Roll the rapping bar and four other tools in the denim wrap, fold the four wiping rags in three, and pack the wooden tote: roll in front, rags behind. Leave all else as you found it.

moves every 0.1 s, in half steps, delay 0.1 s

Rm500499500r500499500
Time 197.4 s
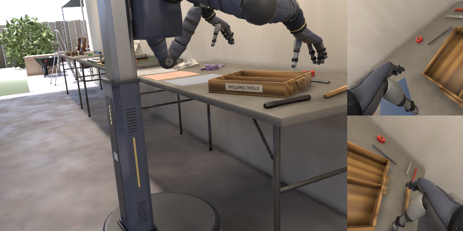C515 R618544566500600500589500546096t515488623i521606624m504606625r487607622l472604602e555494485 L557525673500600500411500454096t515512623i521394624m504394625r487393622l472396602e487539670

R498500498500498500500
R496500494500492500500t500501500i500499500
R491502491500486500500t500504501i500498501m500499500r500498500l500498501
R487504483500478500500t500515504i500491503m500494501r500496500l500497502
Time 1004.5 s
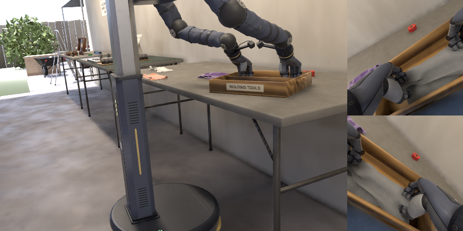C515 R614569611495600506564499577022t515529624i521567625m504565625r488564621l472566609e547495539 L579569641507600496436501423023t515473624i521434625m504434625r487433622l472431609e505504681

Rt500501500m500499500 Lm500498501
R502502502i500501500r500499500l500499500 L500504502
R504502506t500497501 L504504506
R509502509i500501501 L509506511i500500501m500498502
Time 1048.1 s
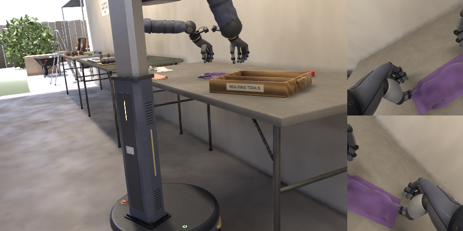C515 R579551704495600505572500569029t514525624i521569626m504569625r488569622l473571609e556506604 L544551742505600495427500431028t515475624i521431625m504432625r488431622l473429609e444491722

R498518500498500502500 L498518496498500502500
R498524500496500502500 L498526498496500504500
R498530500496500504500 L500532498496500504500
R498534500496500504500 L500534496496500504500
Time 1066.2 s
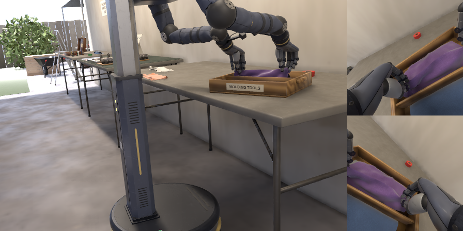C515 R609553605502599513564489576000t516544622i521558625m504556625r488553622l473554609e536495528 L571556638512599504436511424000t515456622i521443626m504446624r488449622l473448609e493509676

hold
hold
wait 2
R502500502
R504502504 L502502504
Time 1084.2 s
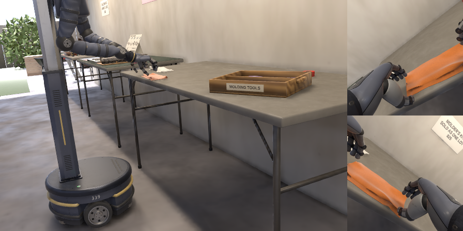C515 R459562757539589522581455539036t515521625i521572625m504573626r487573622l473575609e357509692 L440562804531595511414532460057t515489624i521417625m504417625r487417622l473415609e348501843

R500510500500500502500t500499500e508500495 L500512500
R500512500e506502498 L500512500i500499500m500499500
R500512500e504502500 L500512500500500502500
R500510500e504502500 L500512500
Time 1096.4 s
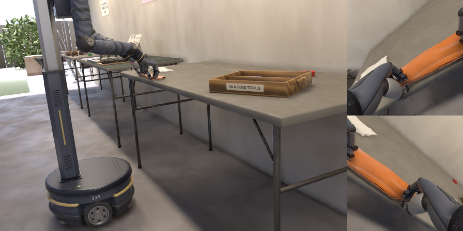C515 R460572757506600507590491542000t516542622i520556625m504557624r487554622l473555609e386512680 L439572803509600500410508458002t516457622i521442625m504439624r488443622l473441609e353500843

Lm500502500r500501500
hold
Li499508497m500502499
Lr500501500l499501500
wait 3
R502500500 L500500502
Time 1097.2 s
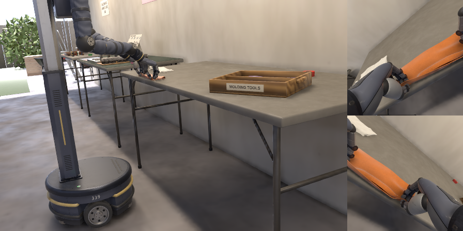C515 R460572757506600507590491542000t516542622i520556625m504557624r487554622l473555609e386512680 L439572803509600500410508458001t516457622i521442625m504440624r487444622l472443609e353500843

R504496500498500500500 L502494502m500502500
R508488501 L506486504502500500500
R510478505 L510478505i500508498
R515470507 L515472507t501491497
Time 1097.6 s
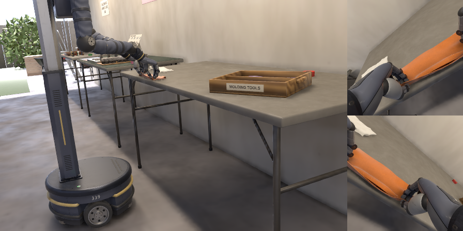C515 R460570757506600507590492542000t516542622i520556625m504557624r487554622l473555609e387512680 L440570804509600501410508458001t516457622i521442625m504440624r487444622l472443609e353500843

R519468507 L519468507r500501500
R521464511500498500500 L519466509i499508497l500501500
R525462510 L521464511t500490496m500503499r500502500
R525460512 L523462510i499509497
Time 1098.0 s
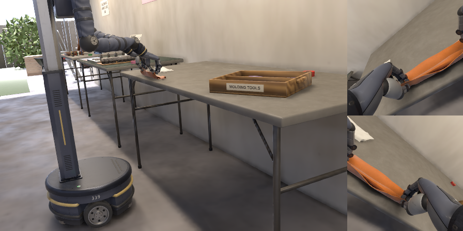C515 R464563759506600507590492543000t516542622i520556625m504557624r487554622l473555609e390512681 L443563806509600501410508458001t516457622i521442625m504440624r487445622l472443609e355499845

R525460512 L523460510e517486515
R523462512 L521462511e517484515
R523462510 L521462511e517486513
R523462510 L521462511
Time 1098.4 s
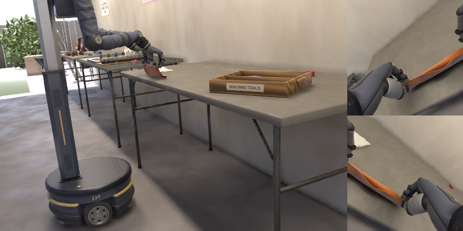C515 R470555761506600506590492543000t516542622i520556625m504557624r487554622l473555609e396511683 L448555808509600501410509458001t516458622i521442625m504441624r487446622l472444609e359496848

R523462510 L521462511
R523464510 L521462511
R521466511 L519464509
R515474507e526494504 L514472505
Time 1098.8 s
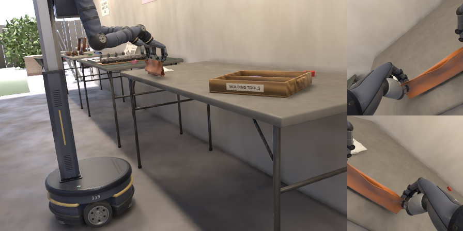C515 R475547763506600507590492543000t516542622i520556625m504557624r487554622l473555609e401511685 L452547810509600501410509458001t516458622i521442625m504441624r487446622l472444609e362494850

R510484505e524494494 L510482503
R504494500e516496495
Re506498498
hold
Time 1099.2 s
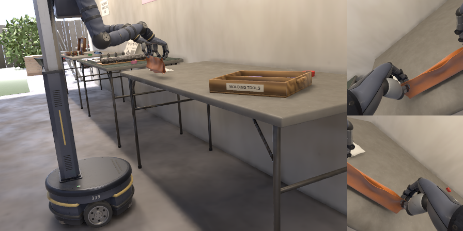C515 R476544764506600506590492543000t516542622i520556625m504557624r487554622l473555609e405510686 L454544811509600501410508458001t516458622i521443625m504441624r487446622l472444609e364492851

hold
R500500500
hold
hold
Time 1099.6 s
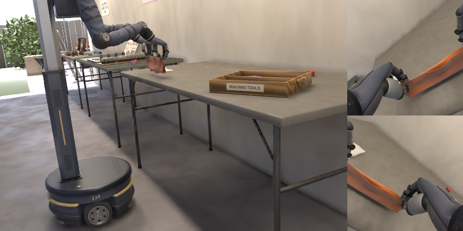C515 R476544764506600507590492543000t516542622i520556625m504557624r487554622l473555609e405509685 L454544811509600501410509458001t516458622i521443625m504441624r487446622l472444609e364492850

hold
hold
R504494498500498500500 L502494494500498500500
R512486493500494500500 L503488484500494500500
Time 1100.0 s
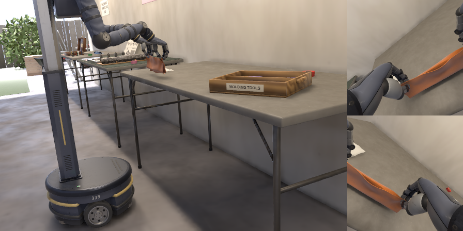C515 R476544764506600507590492543000t516542622i520556625m504557624r487553622l473555609e405509685 L454544811509600501410508457001t516458622i521443625m504441624r487446622l472444609e364492850

R525476486500488500500 L508478471500488500500
R535470481500482500500 L511470463500482500500
R540464477500480500500 L513464455500478500500
R542462475500478500500 L512464451500478500500e545514453
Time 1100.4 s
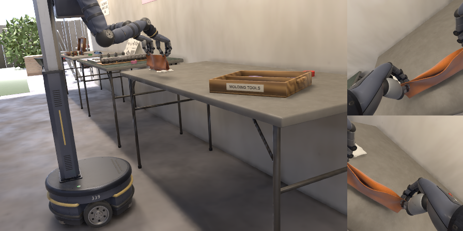C515 R482538761506600507585492552000t516542622i520556625m504557624r487553622l473555609e411507682 L456538804509600501415509449001t516458622i521443625m504441624r487446622l472444609e368495845

R540464475500478500500 L512464451502478500500e548510448
R540470475500478500500 L512468451502478500500e546510443
R540474475502478500500 L514472449500476500500e544508437
R542474475502478500500 L514476447500478500500e543506435
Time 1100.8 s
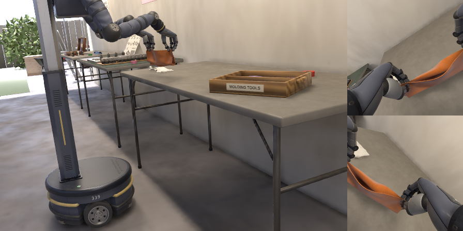C515 R491531756505600507576492565000t516542622i520556625m504557624r487553622l473555609e421501675 L459531794509600503424509435001t515458622i521443625m504441624r487446622l472444609e377498834

R540476475500478500500 L512480449500480500500e540504437
R537478479500480500500 L511482455500480500500e534502443
R527484484500486500500 L508484467500484500500
R517490489500490500500 L504490478500490500500
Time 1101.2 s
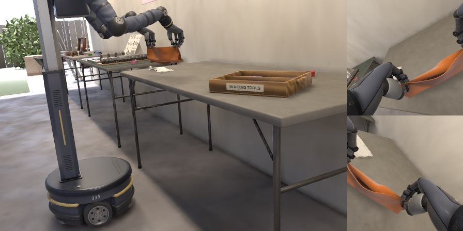C515 R499527751503600508565491576000t516542622i520556625m504557624r487553622l473555609e429495671 L461527784509600504435509424001t515458622i521443625m504441624r487446622l472444609e385499821

R508496493
R502496500
R500498502
hold
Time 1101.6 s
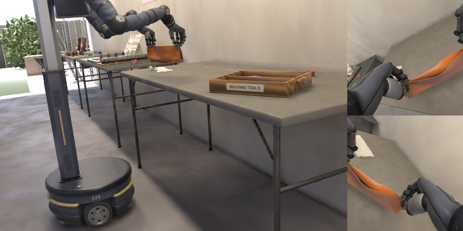C515 R501526750503600508562492578000t516542622i520556625m504557624r487553622l473555609e431493670 L462526782508600505438509422001t515458622i521443625m504441624r487446622l472444609e387498817

hold
hold
B500500498
B500500493
B500500484
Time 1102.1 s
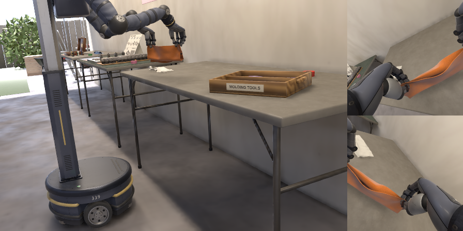C515 R501526750503600508563492577000t516542622i520556625m504557624r487553622l473555609e431493670 L462526782508600505437509423001t515458622i521443625m504441624r487446622l472444609e387498817

L500498498 B500500475
R500500496 B500500466
B500500458
L500500496 B500500450
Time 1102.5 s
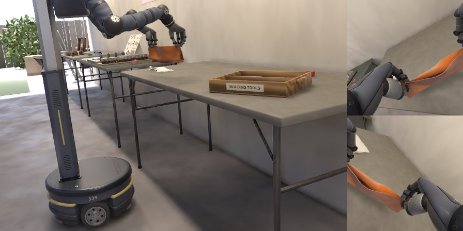C515 R501526737504600508569492572000t516542622i520556625m504557624r487553622l473555609e426493664 L465526772509600504431509428001t515458622i521443625m504441624r487446622l472444609e392498814

R500500498 B500500443
B500500436
B500500431
B500500426
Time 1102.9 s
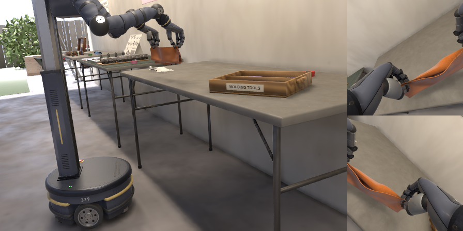C515 R498526710505600507580492559000t516542622i520556625m504557624r487553622l473555609e413493652 L468526751509600502420509441001t515458622i521443625m504441624r487446622l472444609e404498806

R498500498 B500500423
B500500419
B500500417
B500500416
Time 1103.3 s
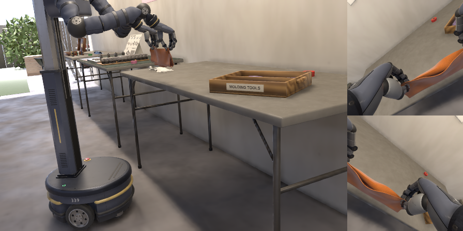C515 R487526676507600506592492539000t516542622i520556625m504557624r487553622l473555609e391493640 L467526723509600500408509461001t516458622i521443625m504441624r487446622l472444609e417498791

B500500416
R500498500500502500500 B500500416
B500500418
B500500421
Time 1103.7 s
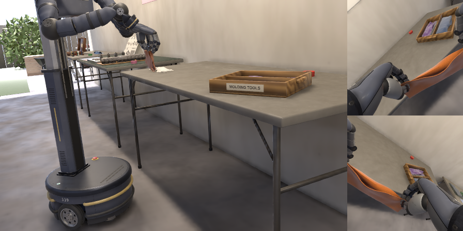C515 R466526644508600504599492514000t516542622i520556625m504557624r487553622l473555609e364493632 L459526694509600498402509485001t516458622i521443625m504441624r487446622l472444609e427498773

B500500425
B500500430
R500500502 B500500436
B500500442
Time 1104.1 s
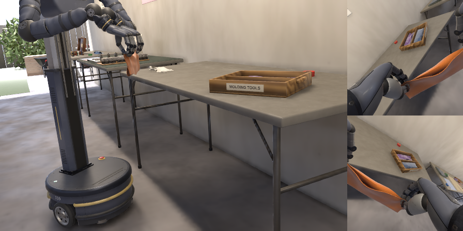C515 R442526620509600502599491492000t516542622i520556625m504557624r487553622l473555609e340493631 L446526671509600496401509507001t516458622i521443625m504441624r487446622l472444609e432498754

B500500448
R502500502 B500500456
R502500502500498500500 B500500464
L502500502 B500500473
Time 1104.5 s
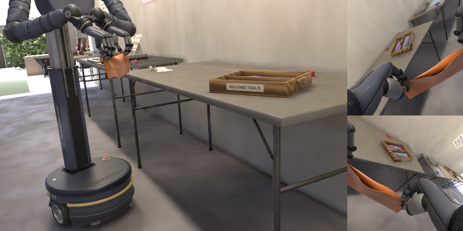C515 R424526608509600501597491478000t516542622i520556625m504557624r487553622l473555609e322493634 L435526657508600495403509521001t516458622i521443625m504441624r487446622l472444609e433498740

R502498502 B500500482
B500500491
L502500502 B502500497
R502500502 B506500500
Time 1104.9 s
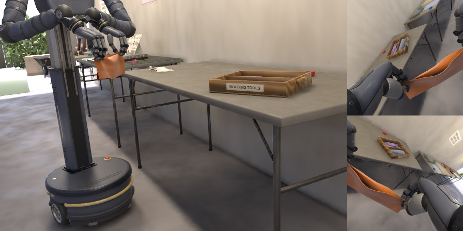C515 R418526605509600501596491474000t516542622i520556625m504557624r487553622l473555609e316493635 L431526653508600494404509526001t516458622i521443625m504441624r487446622l472444609e433498735

B513500501
B520500501
B527500500
B533500500
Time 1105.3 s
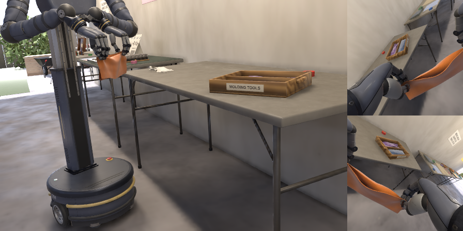C515 R422525601509600501596491474000t516542622i520556625m504557624r487553622l473555609e320493632 L435526649508600494404509526001t516458622i521443625m504441624r487446622l472444609e437498732

B539500500
B545500500
B550500500
B555500500
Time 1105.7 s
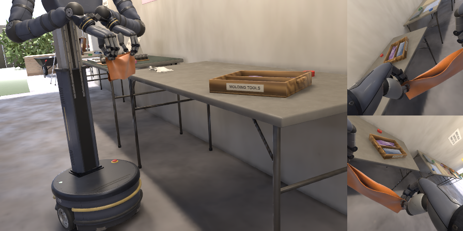C515 R434525588509600501596491474000t516542622i520556625m504557624r487553622l473555609e331493620 L448526636508600494404509526001t516458622i521443625m504441624r487446622l472444609e448498720

L502500498 B559500500
B563500500
B566500500
B569500500
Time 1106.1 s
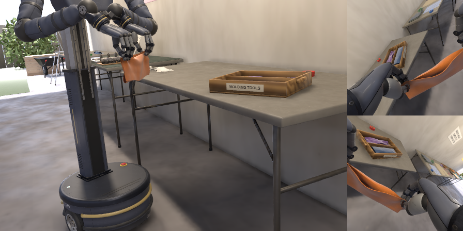C515 R453526569509600501596491474000t516542622i520556625m504557624r487553622l473555609e349493603 L466526618508600494404509526001t516458622i521443625m504441624r487446622l472444609e466498703

B572500500
B574500500
B574500500
B574500500
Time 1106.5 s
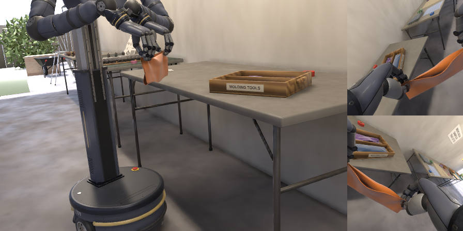C515 R474526547509600501596491474000t516542622i520556625m504557624r487553622l473555609e370493581 L487526596508600494404509526001t516458622i521443625m504441624r487446622l472444609e487498681

B574500500
B574500500
B572500500
B570500500
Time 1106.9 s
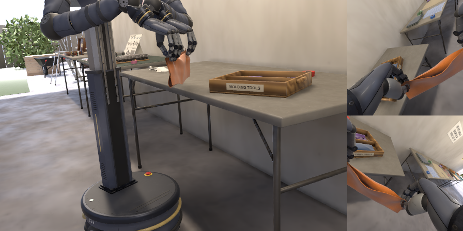C515 R496526525509600501596491474000t516542622i520556625m504557624r487553622l473555609e392493558 L509526573508600494404509526001t516458622i521443625m504441624r487446622l472444609e509498658

B568500500
B564500500
B560500500
B556500500
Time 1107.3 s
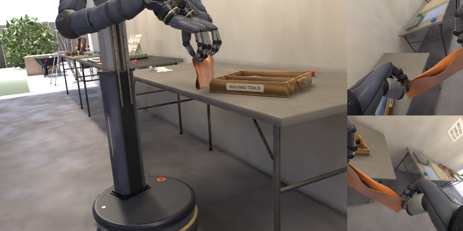C515 R516526504509600501596492474000t516542622i520556625m504557624r487553622l473555609e412493538 L530526553507600494404509526001t516458622i521443625m504441624r487446622l472444609e529498638

B551500500
B546500500
B541500500
B535500500
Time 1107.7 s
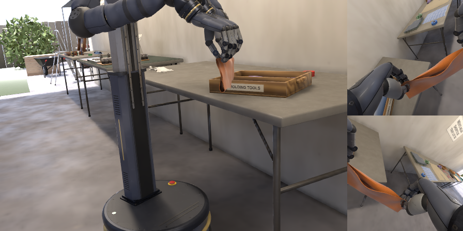C515 R531526489509600501596492474000t516542622i520556625m504557624r487553622l473555609e428493522 L544526538507600494404509526001t516458622i521443625m504441624r487446622l472444609e545498622

B528500500
B521500500
B515500500
B508500499
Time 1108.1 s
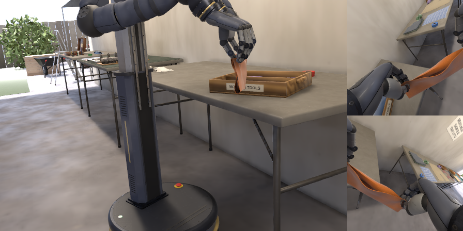C515 R539526481509600501596492474000t516542622i520556625m504557624r487553622l473555609e437493513 L552526530507600494404509526001t516458622i521443625m504441624r487446622l472444609e554498613

B503500501
B500500507
B500500516
B500500526
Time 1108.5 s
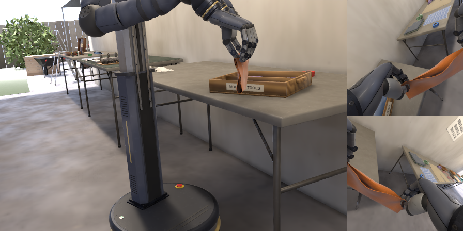C515 R541526481509600501597491475000t516542622i520556625m504557624r487553622l473555609e439493511 L554526530508600494403509525001t516458622i521443625m504441624r487446622l472444609e555498612

R504500502 L504502502 B500500535
B500500543
B500500550
R500498502 L500498502 B500500557
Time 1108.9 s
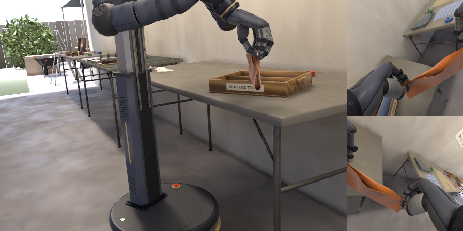C515 R556526490509600502599491486000t516542622i520556625m504557624r487553622l473555609e449493509 L563526540508600495401509514001t516458622i521443625m504441624r487446622l472444609e555498620

B500500564
R502500502 B500500569
L502500502 B500500574
B500500578
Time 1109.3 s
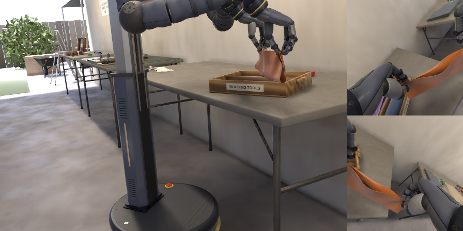C515 R579526509508600504599491505000t516542622i520556625m504557624r487553622l473555609e470493507 L576526559509600497401509495001t516458622i521443625m504441624r487446622l472444609e553498636

R500498502 B500500581
B500500583
B500500584
L498500502 B500500584
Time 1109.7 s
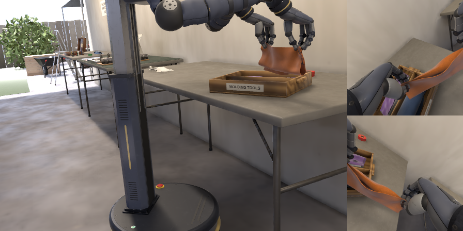C515 R602526539507600505595492529000t516542622i520556625m504557624r487553622l473555609e496493510 L587526587509600499405509471001t516457622i521443625m504441624r487446622l472444609e547498655

B500500583
B500500581
B500500577
B500500573
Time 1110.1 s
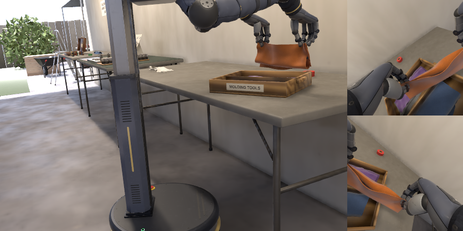C515 R616526573506600507585492551000t516542622i520556625m504557624r487553622l473555609e521493520 L591526616509600501414509449001t515457622i521443625m504441624r487446622l472444609e535499673

B500500569
L500498498 B500500563
B500500556
R500500498 B500500549
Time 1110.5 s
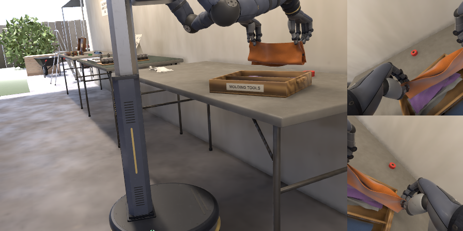C515 R622526603504600508574492567000t516542622i520556625m504557624r487553622l473555609e540493533 L588526640509600503426509433001t515457622i521443625m504441624r487446622l472444609e522499685

L500500498 B500500541
B500500533
R500500496 B500500524
B500500515
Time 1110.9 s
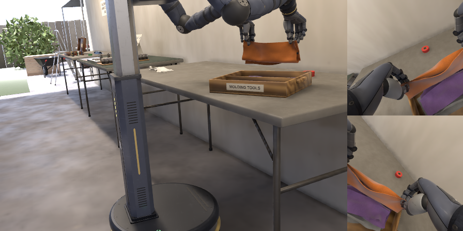C515 R623526621503600508565492575000t516542622i520556625m504556624r487553622l473555609e550493542 L585526654509600504434509425001t515457622i521443625m504441624r487446622l472444609e513498691

R500500496 L500500496
hold
hold
hold
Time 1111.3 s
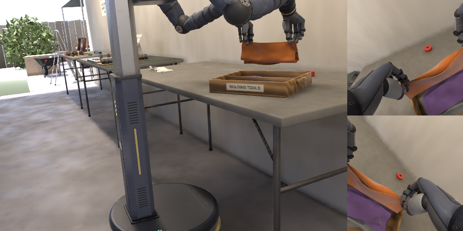C515 R623526623503600508564491576000t516542622i520556625m504556624r487553622l473555609e552493544 L584526655509600504436509424001t515457622i521443625m504441624r487446622l472444609e511499692

hold
hold
hold
hold
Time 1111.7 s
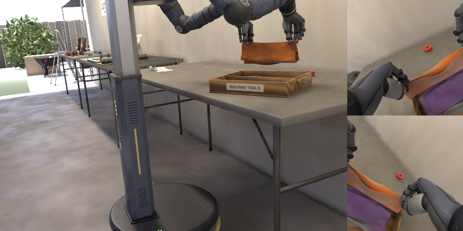C515 R623526623503600508564491576000t516542622i520556625m504556624r487553622l473555609e552493544 L584526655508600504436509424001t515457622i521443625m504441624r487446622l472444609e511499692

R500506500 L500506500
R502514502 L502514502
R504526504 L502526504
R506534504 L504534506
R506540504 L504540504
